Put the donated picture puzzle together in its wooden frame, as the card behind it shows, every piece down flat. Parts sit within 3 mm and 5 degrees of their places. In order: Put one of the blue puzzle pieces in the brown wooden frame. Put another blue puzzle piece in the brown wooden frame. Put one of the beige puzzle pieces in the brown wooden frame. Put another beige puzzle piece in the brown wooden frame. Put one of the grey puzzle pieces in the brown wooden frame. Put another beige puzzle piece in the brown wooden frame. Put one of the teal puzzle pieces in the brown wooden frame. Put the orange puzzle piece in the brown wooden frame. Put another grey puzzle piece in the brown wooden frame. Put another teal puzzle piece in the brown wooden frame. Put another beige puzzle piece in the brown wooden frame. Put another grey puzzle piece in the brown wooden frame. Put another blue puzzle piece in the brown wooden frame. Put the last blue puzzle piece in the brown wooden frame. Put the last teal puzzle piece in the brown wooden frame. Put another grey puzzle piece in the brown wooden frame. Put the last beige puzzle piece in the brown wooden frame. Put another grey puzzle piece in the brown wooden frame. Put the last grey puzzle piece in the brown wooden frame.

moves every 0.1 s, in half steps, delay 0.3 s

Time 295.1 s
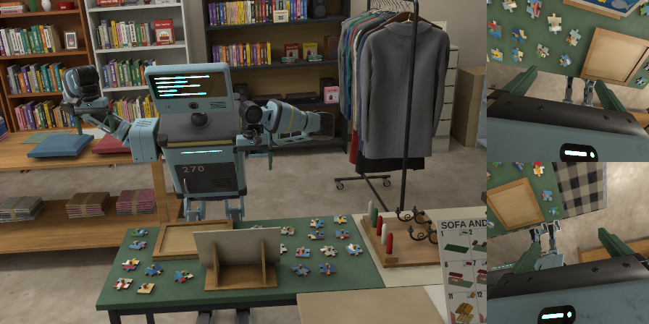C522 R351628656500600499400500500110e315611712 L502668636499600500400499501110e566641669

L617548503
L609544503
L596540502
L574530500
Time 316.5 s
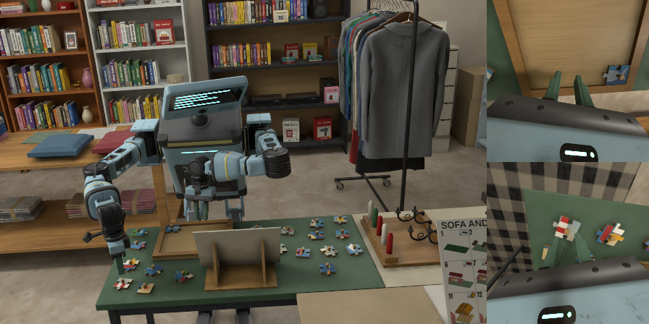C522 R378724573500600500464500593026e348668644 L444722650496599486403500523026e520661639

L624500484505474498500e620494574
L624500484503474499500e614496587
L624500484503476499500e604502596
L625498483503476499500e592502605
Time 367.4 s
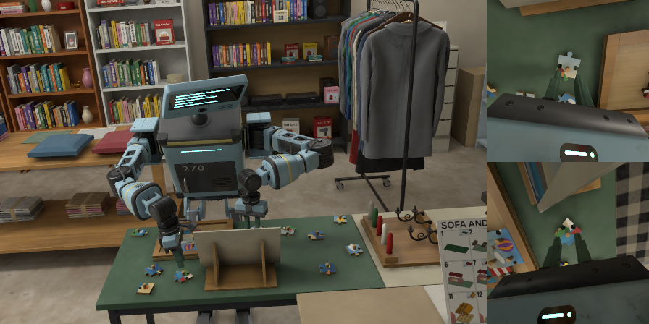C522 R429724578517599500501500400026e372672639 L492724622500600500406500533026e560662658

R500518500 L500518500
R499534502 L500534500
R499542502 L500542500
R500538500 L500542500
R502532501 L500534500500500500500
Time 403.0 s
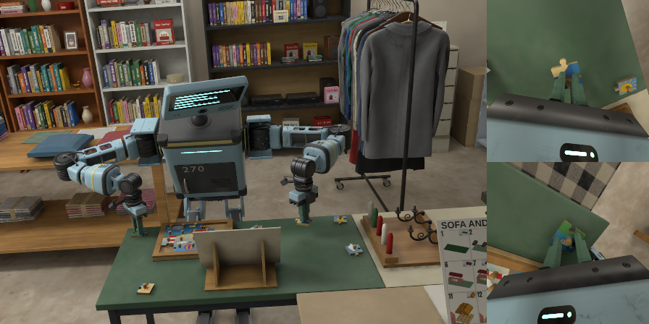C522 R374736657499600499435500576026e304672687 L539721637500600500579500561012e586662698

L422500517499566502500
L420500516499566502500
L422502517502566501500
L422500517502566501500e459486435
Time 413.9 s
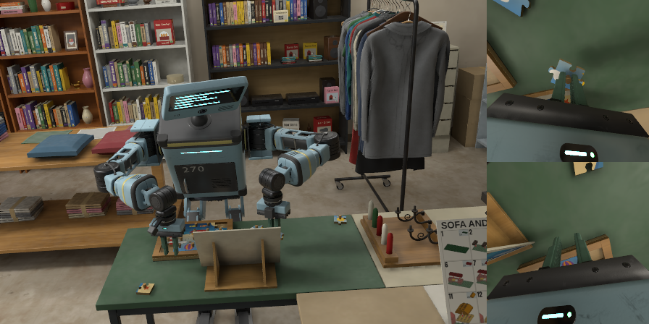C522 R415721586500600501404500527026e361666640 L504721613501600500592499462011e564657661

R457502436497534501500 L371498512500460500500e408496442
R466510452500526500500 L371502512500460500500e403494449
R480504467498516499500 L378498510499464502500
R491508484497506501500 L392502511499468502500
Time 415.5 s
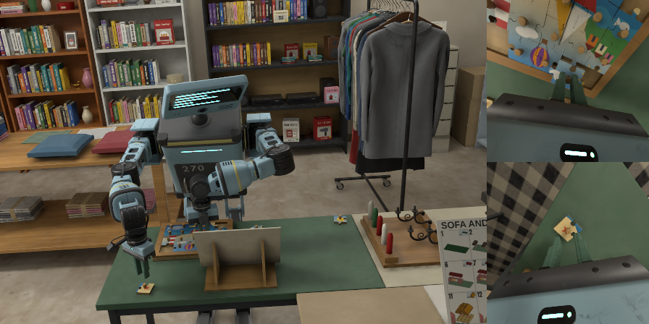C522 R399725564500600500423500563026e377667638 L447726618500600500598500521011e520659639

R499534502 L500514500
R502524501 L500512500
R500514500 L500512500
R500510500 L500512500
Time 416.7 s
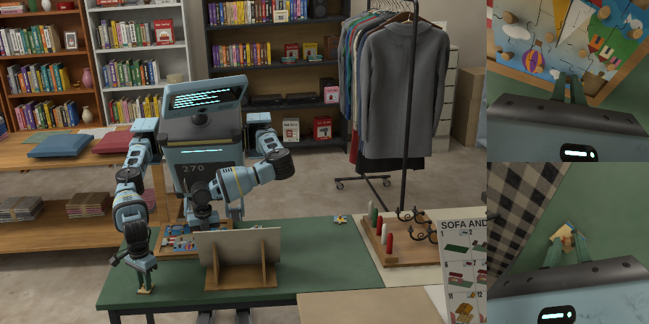C522 R399736564500600500423500563026e379673639 L447733618500600500598500521012e520663638

R500498500 L500500500
R500484500 L500484500
R502466501500498500500 L502466501
R511450512500492500500 L515452505e518466504
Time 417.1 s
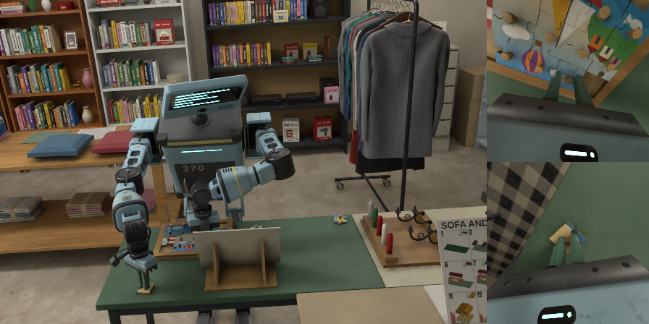C522 R399736564500600500423500563011e379673639 L447733618500600500598500521026e520663638

R518444528502486501500 L532450511
R528448546502476501500 L553466519
R541456563501466498500 L572486523500502500500
R552474580501458498500 L594500529
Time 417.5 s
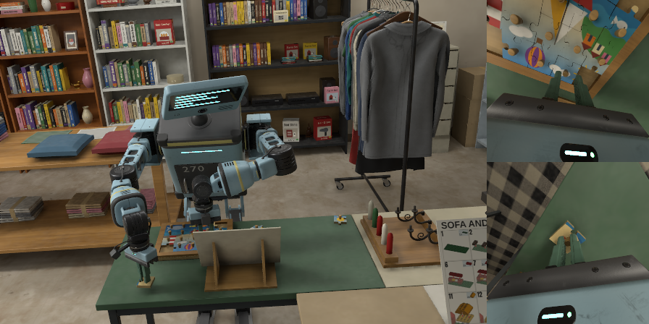C522 R401727567500600500419500559011e371669639 L451724620500600500598500521026e524657640

R560490593503450499500 L608502536
R566498602503446499500 L616502539e605498556
R568500602503444499500 L618500539e607494570
R566500602502444501500 L618498539
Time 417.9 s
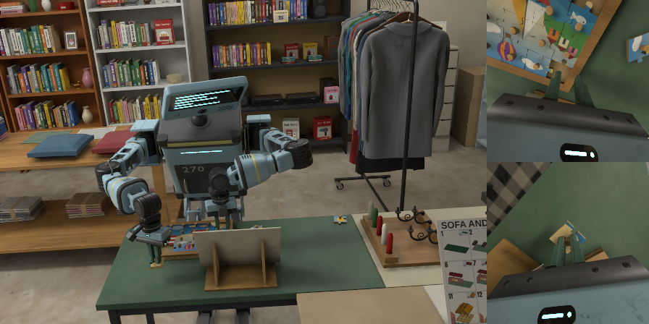C522 R409720581500600499407500536011e361666640 L467722625500600499598501520026e537656644

R567500600502444501500 L618500537
R567506604503444499500 L619504540
R568500602503444499500 L618498537
R566500602503444499500 L616498537501502498500
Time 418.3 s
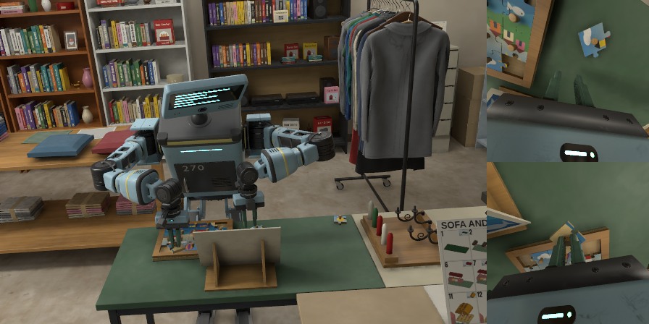C522 R425720605499600499400499490011e357666641 L496723635499600499598501520026e566656664

R567500600500446500500 L616500537
R567498600500446500500 L618500537
R565498599502444501500 L618500537
R560500593503448499500 L618500539
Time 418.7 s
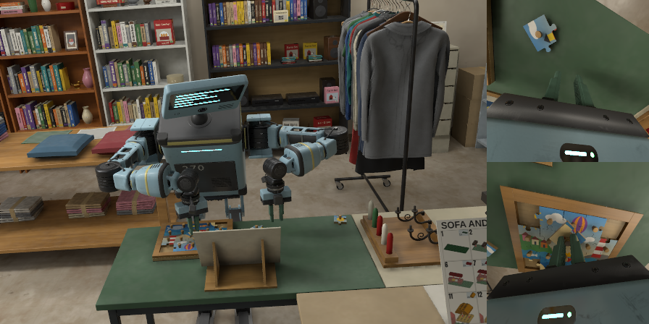C522 R440720627500600499413500451011e364666640 L521723643500600500598500519026e582660689

R555502585501454498500e559496495 L618500537e514528615
R544508568501464498500 L618500537e504530608
R533516552500472500500 L616500537e498524597
R520522533500482500500 L609500534e493516580
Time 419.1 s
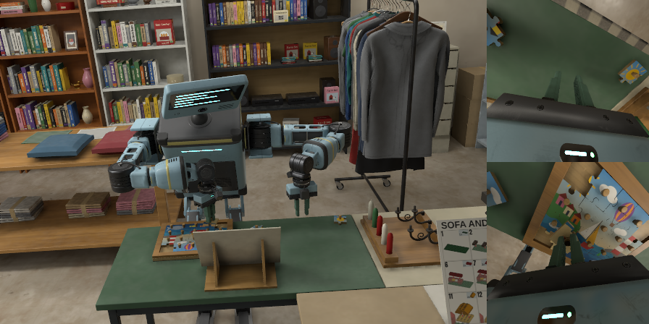C522 R453721648500600500438500421011e377666638 L547723651500600500598500519026e589665716

R510522519502490501500 L599502533501502498500e491516562
R504514506 L580504526e492510542
L561506519501500498500e494506530
L538508511e497504516
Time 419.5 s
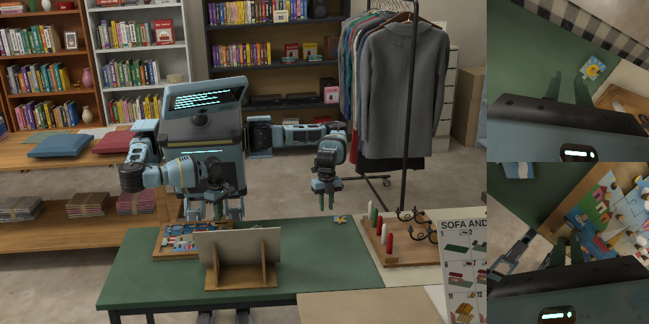C522 R458725656500600500451500413011e383668638 L571723659499600500598501519026e587670735

R500500500 L521508505e498504506
L508506501
hold
hold
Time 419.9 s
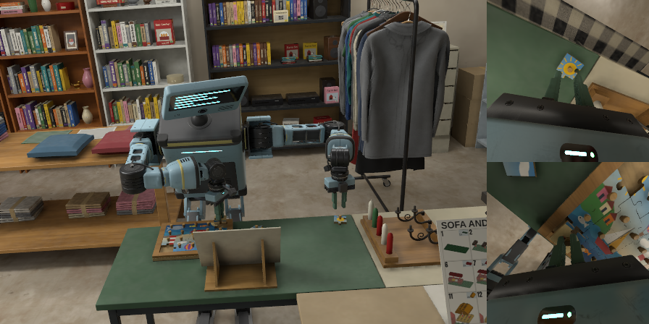C522 R458725656500600500451500413011e383669638 L580724662500600500598500519026e586670739

R502510501 L500518500
R502520501 L500536500
R502520501 L499544502
R500516500 L500542500
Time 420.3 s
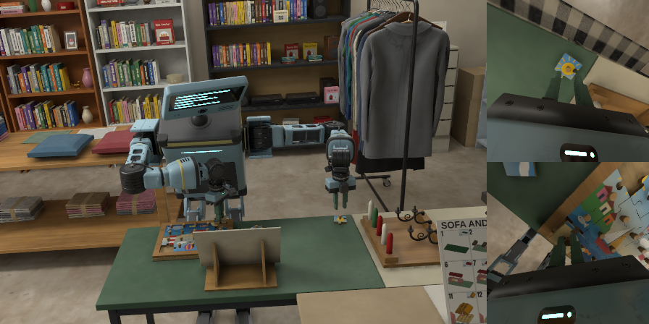C522 R458726656500600500451500413011e384669638 L580726662500600500598500519026e586671739

R498514499 L500534500
R498512499 L498524499
R500512500 L498514499
R500512500 L500508500
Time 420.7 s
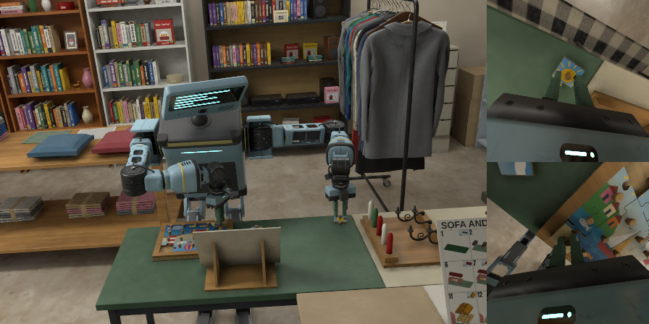C522 R458730656500600500451500413011e384671639 L580735663500600500598500519026e587670738

R500510500
R500508500 L500502500
hold
hold
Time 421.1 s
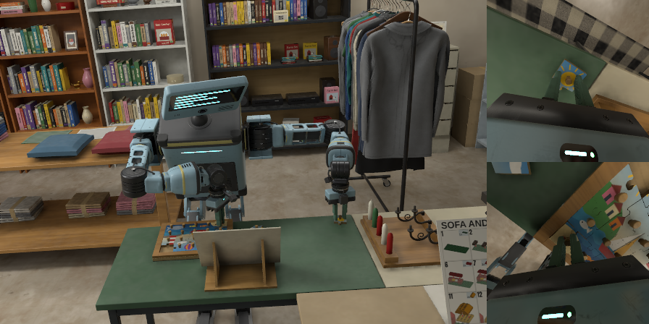C522 R458732656500600500451500413011e384673639 L580737662500600500598500519026e587670738

R500500500500502500531 L500502500500500500474
hold
hold
hold
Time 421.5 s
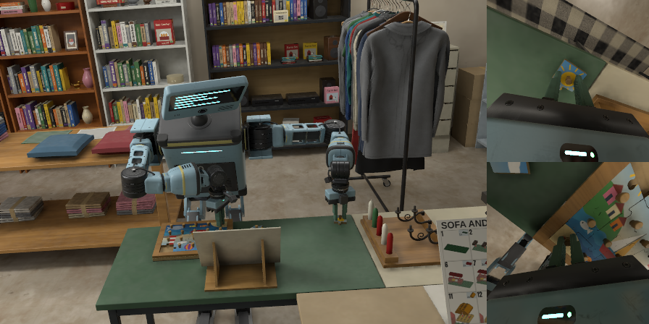C522 R458733656500600500451500413013e384673639 L580737662500600500598500519025e587670738

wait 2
R500498500 L502500501
R500484500 L502484501
R498466499 L498466499500502500500e498508506
R486450497500504500500 L487450495500508500500
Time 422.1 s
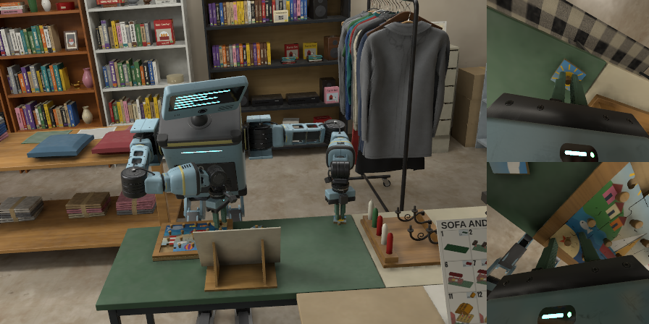C522 R458733656500600500450500413042e384673639 L580737662500600500598500519011e587670738

R468442493500510500500 L472444490500518500500
R441432486500518500500 L451448483500534500500
R419422482500526500500 L432456476500546500500
R400418477500532500500 L417474471503558499500
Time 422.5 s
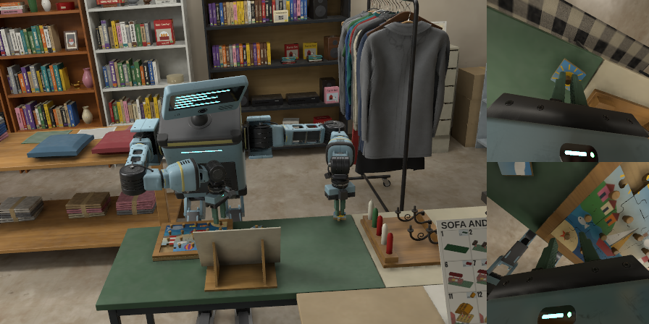C522 R456724656500600500448500414042e380667638 L579729662500600500599500515011e587670738

R388418475500534500500 L408490467502564501500
R382418475502536501500 L402500465500568500500
R382420475501538503500e384456546 L402500465499568502500
R380430475501538503500e391464557 L402500465499568502500
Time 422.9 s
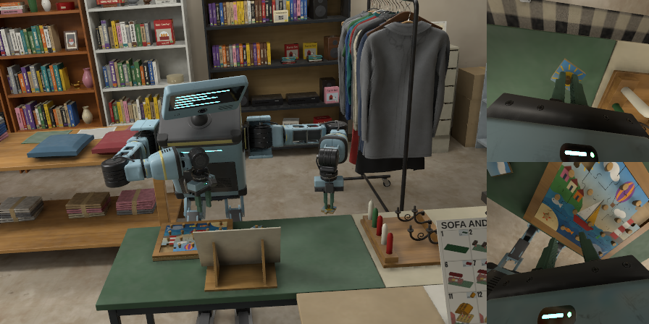C522 R438708652501600500432500426042e358658641 L563721656501600500597500477011e588667726

R382444475501538503500e393476564 L402500465499568502500
R382470475502538501500 L402500465500568500500
R382490475500538500500 L404500466500566500500e475476396
R380500475499538502500 L402500465500566500500e465474394
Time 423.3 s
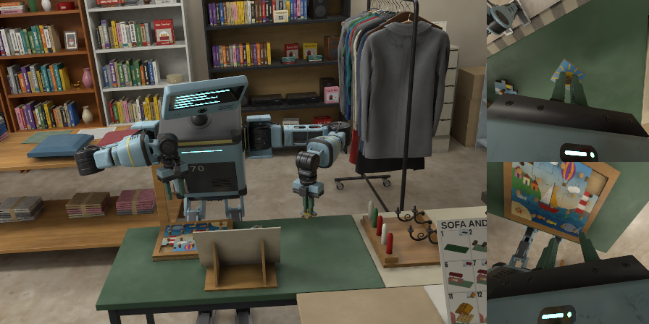C522 R412692646500600500415500448042e333651653 L542721649500600500573500432011e588663707

R382500475499536502500 L404500464500568500500e456478396
R392502477501534503500 L404500466500568500500e449482399
R405500479501530503500 L402500465499568502500e442484405
R425500484499524502500 L403500464499568502500e435486407
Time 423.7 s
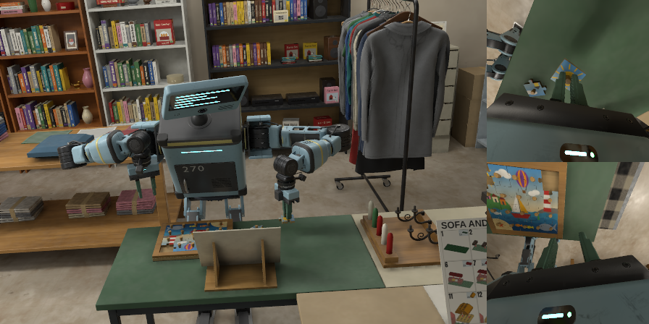C522 R386689641501600500403500474042e314654670 L520721641501600500530500405011e580659684

R445500489500518500500 L404500466500566500500
R467500492500510500500 L404500466500568500500
R482500496499506502500 L404500466500568500500
L403500464499568502500
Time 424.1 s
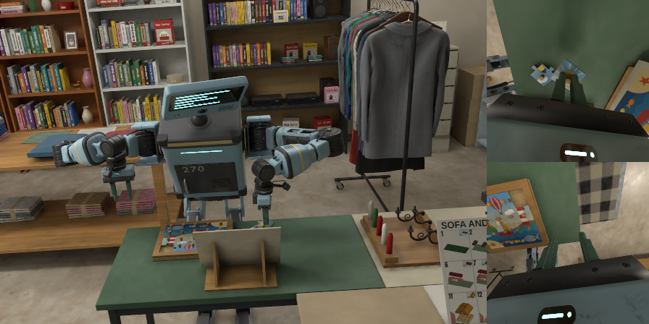C522 R369689637500600500400500493042e308656679 L502721634500600500485500401011e570656668

R498500499 L404500464499566502500e412498442
Re499500502 L411500469499562502500e417494454
L423500473500554500500
L438508476497544501500
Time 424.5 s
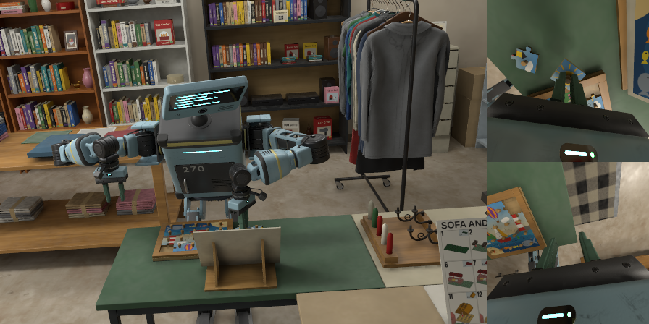C522 R364689636500600500400500499042e306657682 L478721625500600500434500425011e547656649

L457522485500532500500
L472520490500520500500
L485516495500510500500
L496510499
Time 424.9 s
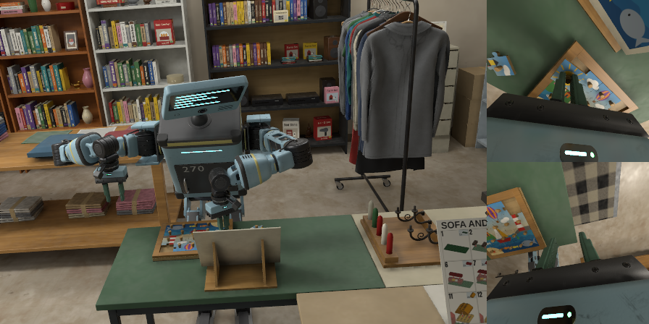C522 R363689636500600500400500499042e306657682 L462723620500600500411500455011e534657642

L500504500
hold
hold
L500508500500496500500
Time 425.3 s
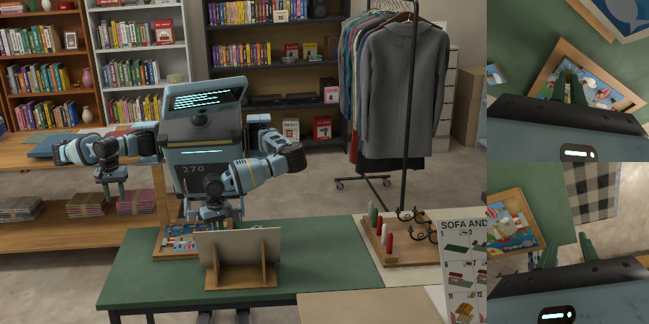C522 R363689636500600500400500499042e306656682 L459725619500600500408500461011e532658642

L502514501500492500500
L502516501
L500516500
L500514500
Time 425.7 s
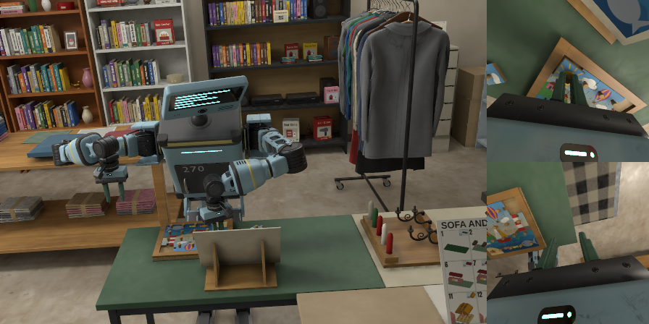C522 R364689636500600500400500499042e306656682 L460727619500600500409500459011e532659642

L500512500
L500512500
L500512500
L500510500
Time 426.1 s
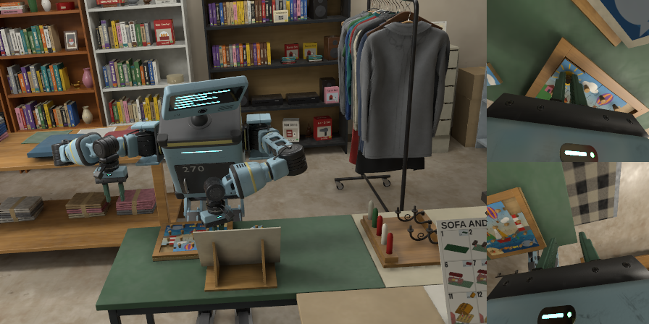C522 R364689636500600500400500499042e306656682 L460730619500600500409500458011e532661641

L498508499
hold
hold
hold
